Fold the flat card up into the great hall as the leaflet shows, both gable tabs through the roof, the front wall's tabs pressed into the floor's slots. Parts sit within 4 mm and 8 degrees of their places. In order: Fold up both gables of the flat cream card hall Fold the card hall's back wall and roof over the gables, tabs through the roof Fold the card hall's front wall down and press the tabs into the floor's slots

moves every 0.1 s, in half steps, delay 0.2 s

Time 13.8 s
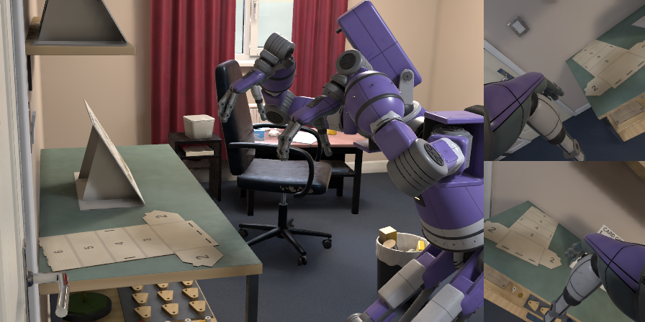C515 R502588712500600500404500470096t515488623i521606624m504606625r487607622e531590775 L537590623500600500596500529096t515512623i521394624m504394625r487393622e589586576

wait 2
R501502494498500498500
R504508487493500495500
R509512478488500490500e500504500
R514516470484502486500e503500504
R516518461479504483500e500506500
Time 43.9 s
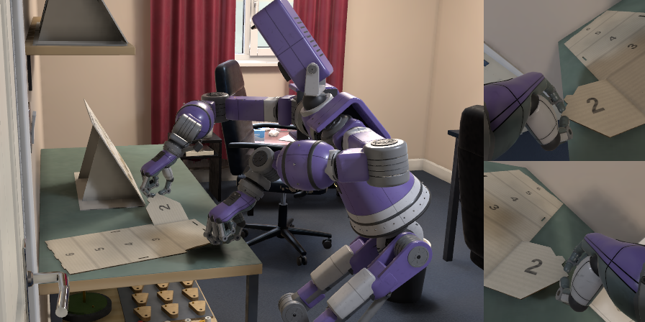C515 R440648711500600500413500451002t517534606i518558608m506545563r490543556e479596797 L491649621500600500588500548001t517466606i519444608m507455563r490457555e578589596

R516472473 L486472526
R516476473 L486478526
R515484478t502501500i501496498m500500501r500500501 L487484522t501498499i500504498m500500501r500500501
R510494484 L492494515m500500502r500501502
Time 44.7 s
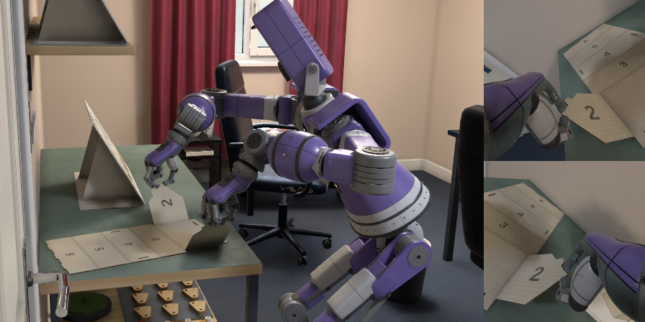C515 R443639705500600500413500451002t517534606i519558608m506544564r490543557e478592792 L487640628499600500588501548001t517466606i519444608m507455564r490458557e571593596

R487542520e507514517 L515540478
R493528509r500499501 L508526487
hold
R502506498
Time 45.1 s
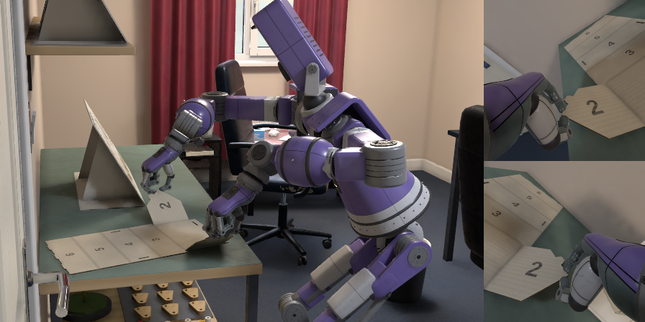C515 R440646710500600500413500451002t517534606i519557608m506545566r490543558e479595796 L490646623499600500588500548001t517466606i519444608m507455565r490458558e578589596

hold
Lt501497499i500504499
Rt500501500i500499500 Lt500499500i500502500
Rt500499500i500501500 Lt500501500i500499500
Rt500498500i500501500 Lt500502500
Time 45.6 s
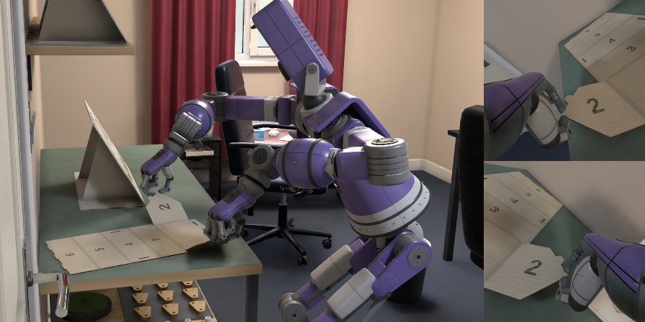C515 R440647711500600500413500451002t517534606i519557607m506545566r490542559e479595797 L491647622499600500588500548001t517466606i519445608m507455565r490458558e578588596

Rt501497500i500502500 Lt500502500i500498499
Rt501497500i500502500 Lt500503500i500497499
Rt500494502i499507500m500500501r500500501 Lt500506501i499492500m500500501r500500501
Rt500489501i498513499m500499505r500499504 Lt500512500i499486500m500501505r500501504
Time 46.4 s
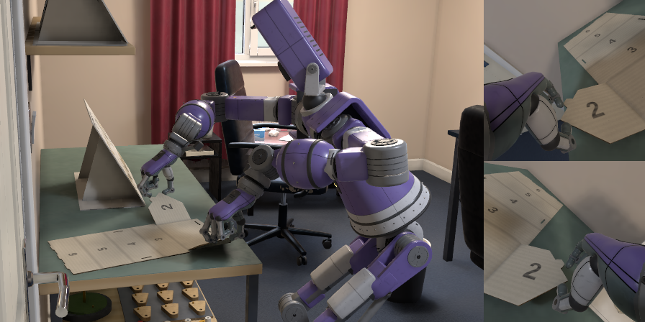C515 R440648710500600500413500451023t516520607i517572607m506544570r490541562e479595796 L490648622500600500588500547022t516480607i517428608m507456570r490459562e578588596

Rt500501500 Lt500499499
Lt501499499m500500501r500500501
hold
hold
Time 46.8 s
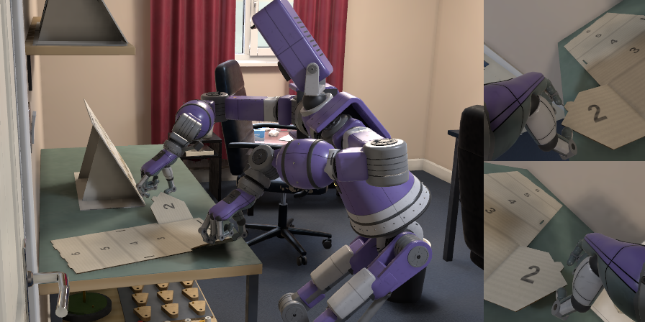C515 R440648710500600500413500451028t516517607i516576608m506544574r490540566e479595796 L490648622500600500588500547028t515484607i516424608m506457574r490460565e578588596

R504496497
R517480479500496500500 L503492495
R532464457500492500500t501501499 L508484489
R547472438500486500500 L508484489504502501500
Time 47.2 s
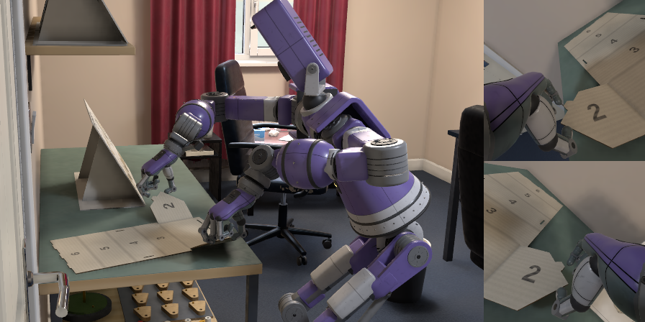C515 R441647710500600500413500451028t516517607i516576608m506544574r490540566e479595796 L491648622500600500588500547027t516483606i516424608m506456574r490460566e578588596

R556490431500484500500 L507486491509504503500i500501500e527484506
R562502426500482500500e486496446 L505490493509504505500t501501500
R565506425500482500500t501499500e487498443 L506492497509504505500
R562524430500482498500t504501500e491510441 L506498501509504503500t502498500i501502500
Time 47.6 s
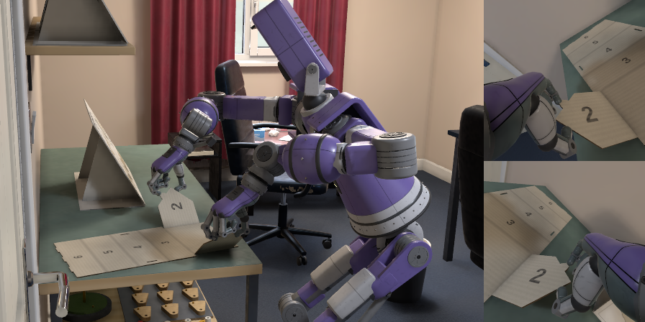C515 R451642697500600500418500442028t515518606i516578608m506544574r490540566e476593788 L492644620498600504589500546027t515483606i516424608m506456574r490460566e582585597

R552542442500484498500t505505499i501493498m500499499r500500498 L504502501509506503500t502495499i501505499m500500498r500500498
R540564459502490498500t507506499i501494498m500499499r500500497 L502504502509506503500m500500497r500500497
R527566476500496498500t509506499m500500498r500500497 L505502503510504502500m500500497r500500497
R526582484501496494500t505501500i499502501m499500504r499499504 L505504503510504502500t502497500m500500497r500500497
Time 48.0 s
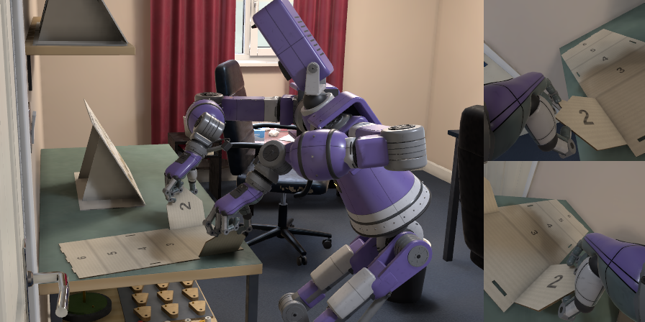C515 R460643685498600500426498433027t508518606i517574607m507544568r490541563e475593778 L493642619495599509590501543027t514481606i516422607m506456573r490460565e587581599

R495500497502500500500t505501500m499499506r499498507 L495508495498500498500
Rt506500500m500500507 Lt501498500i500503500m500500497r500499497
Rt507500500i499503502m500500504r500500501 Lt501497500i500503500m500500497
Rt507500500 Lm500500497r500499497
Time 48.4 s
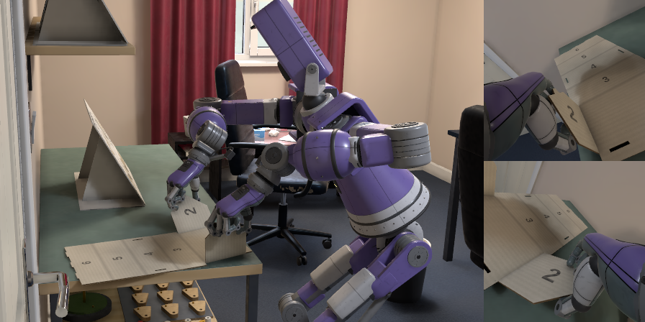C515 R462648683497600500427497432025t512519607i517573606m506544570r490540565e474597776 L494642618494599512591500542021t516479606i517428607m506456570r490460561e590579600

Rt505500499i500501500m500500502 Li500502499m500500497
Ri500499500 Lt499505501i499494501m500500506r500502507
R500500500 L500500502i499493501m500500506r500502507
Ri500499500m500499502 Lt500505500i499494501m500500506r500501506
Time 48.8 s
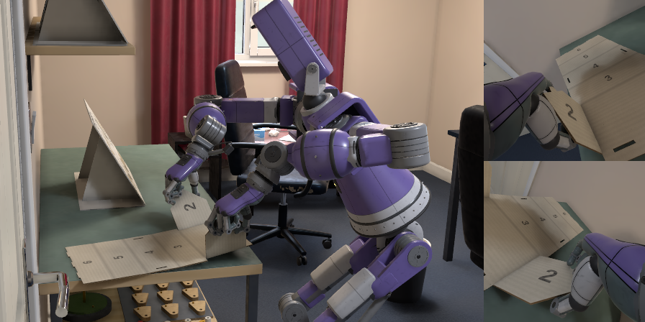C515 R460644684496600500427497432027t518518607i516576608m506544574r490540567e474595777 L493642618494599511590501543018t517476606i517430606m506456566r490458558e589580599

Ri500499499 Li499497501m500500503
Rt501501499
hold
R495502505498500500500 L498502498i500501499
R487506510496500503500t500501499 L494506499
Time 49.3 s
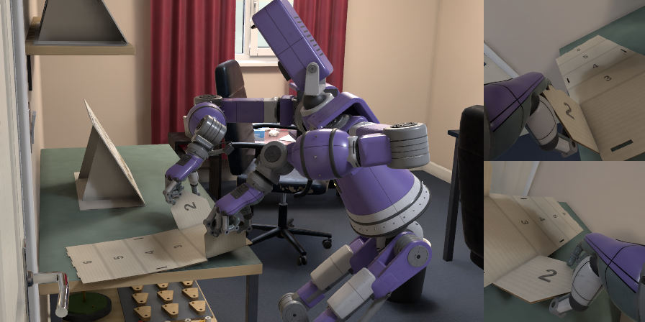C515 R460644684496600500427496432026t519518607i516575607m506543575r490540567e474595777 L493641618494599511590501543027t517482606i516422608m506456574r490460566e589580599

R480508515495500505500t499501499m500501500 L494508499i501502499
R480510515495500507500 L493508497i500502500
R480510517495500507500t499500499 L493508497
R480508517495498507500m499500500e505504521 L493508497
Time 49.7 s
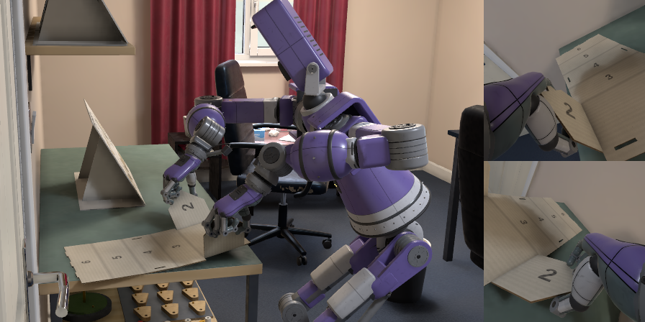C515 R458645685493600497427493432026t518519606i516575607m506543575r490540567e475596780 L492642618494599511590501543027t517482606i516423607m506456574r490460566e588580599

R478508515495498507500e505504521 L493506497i500501500
R480510515495498507500e505506521 L491506497
R480512517497500507500t500499500 L491508497
R480508515495500507500t499499500m501500500 L493508497
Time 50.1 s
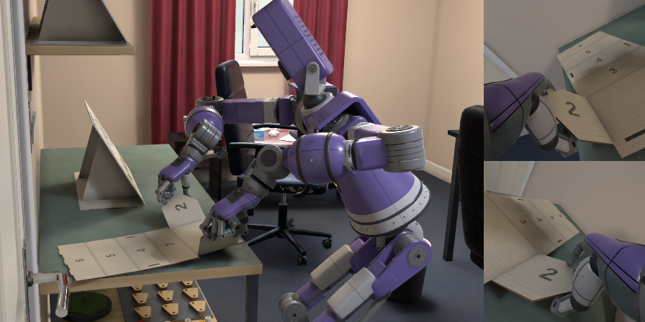C515 R454646688489599494428487432025t517519606i516575607m506544575r490540567e476597785 L491644617494599511590501543026t517482606i516424608m506456574r490460566e586581598

R487506510t499499501 L497506496
hold
hold
R499502504t500499500i500502500 L502502498511500504500i500501500
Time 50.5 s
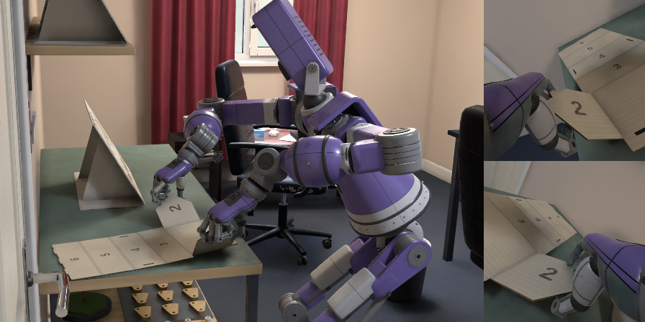C515 R449648692484598490429482432026t516519606i516575607m506544575r490540567e477599789 L490646617494599511590501543026t517482606i516425608m506456574r490460566e585583598

R497504509t499494505i499507506 L505504495520498509500t500496500i500505500
R494502513t499490511i499510511 L509506493524498511500
R489498518t499492509 L509506493524500511500i500503500
R484488525 L507508493524500511500t500498500i500501500
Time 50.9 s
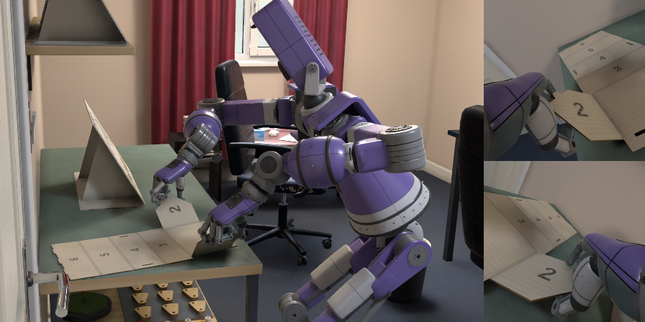C515 R449649693484598490429482432030t516516608i516578609m506544575r490540567e477600790 L490646616491598518590501543024t516481606i516427608m506456574r490460566e587581599

R483480533t499499501 L505508493526500510500t500499500
R483476535t500500501 L507508495526500510500i500503499r500499500
R484474531 L507506495522498511500t500499500i500501500
R497464519506506489500 L503504495513498508500i500499500
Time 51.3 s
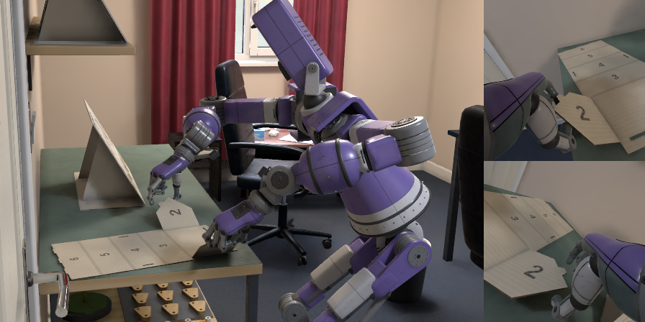C515 R446647698484598490429482432042t515508617i515585618m506544575r490540567e479598795 L491647616484592535590500543019t516477606i517430608m506456574r490460566e591577600

R514456502512514476500t500500499e490450477 L500502498
R535460476512514476500e483454454
R550466456509510482500e482462438
R559482436506506489500e483476426
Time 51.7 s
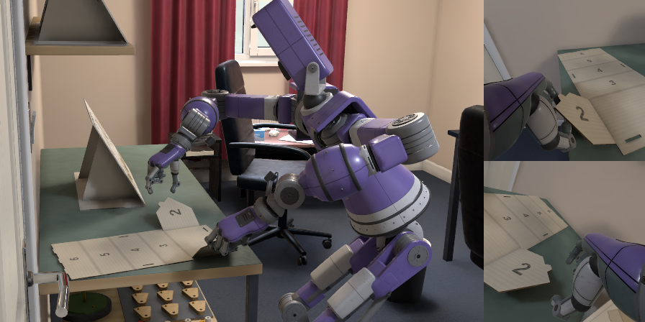C515 R446639702492600495425490435041t515508618i515585618m506544575r490540567e479592796 L492648615478587545590500544018t516476606i517430607m506456574r490459566e592576601

R561490420
R564510413
R562514416
R558528416500498500500e497512411
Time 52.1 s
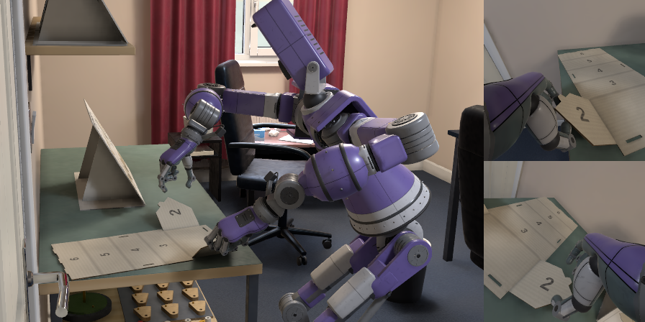C515 R458635689501600500421501439041t515509617i515585618m506544575r490540567e475586781 L492648615478587545590500544018t516476606i517430607m506456574r490459566e592576601

R549538424500496500500e502512419
R531526453e503512451
R510508484
R500500500
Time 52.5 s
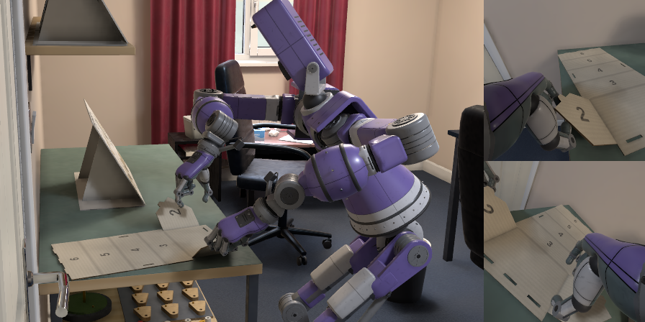C515 R470640672501600500422501438041t515509617i515585618m506544575r490540567e474588762 L492648615478587545590500544018t516476606i517430607m506456574r490459566e592576601

hold
hold
R502538500500496500500t500502497i500497496
R504572499500492500500t501508490i501492490
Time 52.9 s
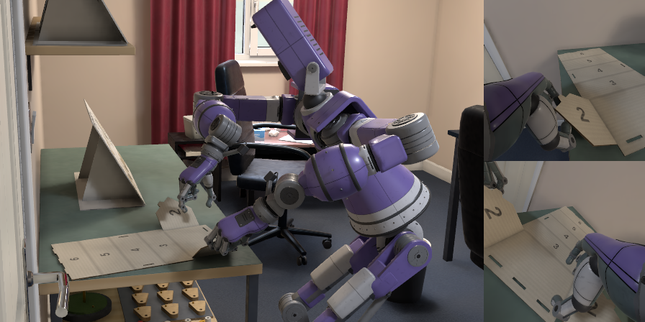C515 R472641670501600500422501437041t515509617i515585618m506544575r490540567e475589760 L492648615478587545590500544018t516476606i517430607m506456574r490459566e592576601

R504574499500492500500t501507495i500497498 L500500500
R504558499t500505499i500496500m500500498r500500498e502530498 L500498502
R504548501t500501497i500497496m500500499r500500499e502522498 L495486517500498500500
R502540502t500501496i500498494e502522500 L489474534
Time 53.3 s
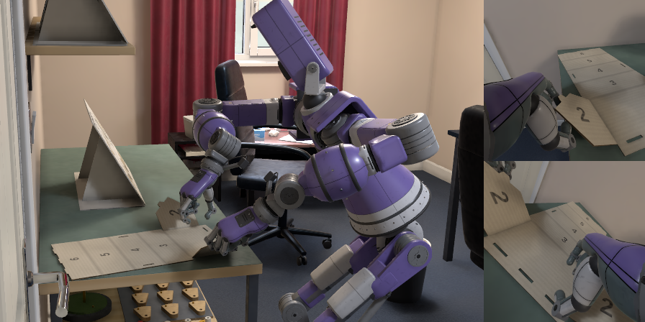C515 R472651670501600500424501435032t516514610i516579611m506544575r490540567e475596760 L492648615478587545590500544018t516476606i517430607m506456574r490459566e592576601

R500524502i500499496m500500501r500500501e502518500 L481470549
Rt500502498i500500499e500506502 L472472557
R502506500500500500500t501505499i501496499m500500499r500500499 L465480564
Rt501509498i501492498m500500497r500500497 L464492568
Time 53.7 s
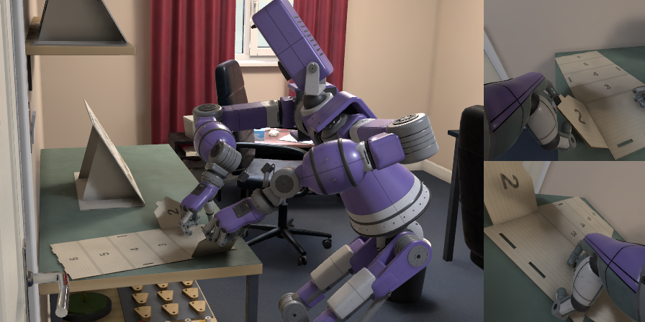C515 R473660670501600500425500434028t516517607i516576607m506544574r490540565e475600760 L490644620478587545589500545018t516476606i517430607m506456574r490459566e592577601

R500506500 L468506568500502500500
Rt501499501i499503502m500500502r500500502 L471520561t501501500i500501500
Rt500494502 L476534554500502500500
R500500500t500493502i499506502 L508494485500500500500
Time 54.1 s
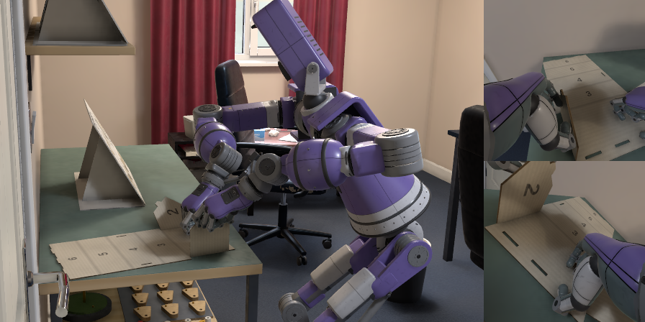C515 R473661670500600500425500434018t516524605i517569605m506544572r490540563e475601760 L483642636478587545590500544018t516476606i517430607m506456574r490459566e584584597

Rt500494502i499505502 L517478463i500500501
Rt500494501
Ri499503501
Ri500502501
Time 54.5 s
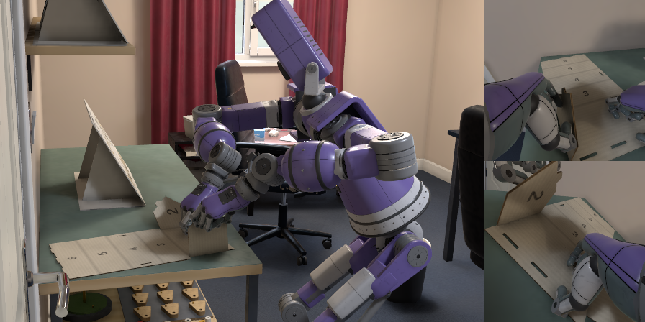C515 R473660669501600500425500434024t516520607i517574607m506544575r490540566e475600760 L482642637478587544590500544018t517477606i517430607m506456574r490459566e583585597

Rt501498500 Li500499500
R500506502 L495506509
R499510504t502499500 L483530535
R499512506 L472552555
